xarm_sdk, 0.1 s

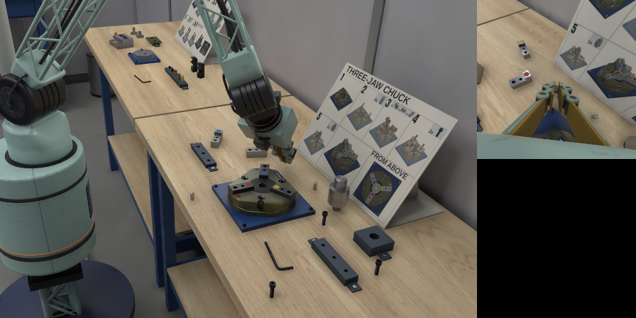R 660 -315 51, 52 40 -76, 60 -80 0, 8. Base. Camera 53 -1352 717, 35 79 -50, 92 -39 3
arm.set_servo_cartesian([659.7, -315.3, 50.7, -179.8, -40.8, 36.9])
arm.set_gripper_position(41)
base.move(0.0, 0.0, 0.0)

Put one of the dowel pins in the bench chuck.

arm.set_servo_cartesian([663.5, -312.1, 54.7, -180.0, -31.3, 40.5])
arm.set_gripper_position(0)
base.move(-0.1, 0.0, 0.0)
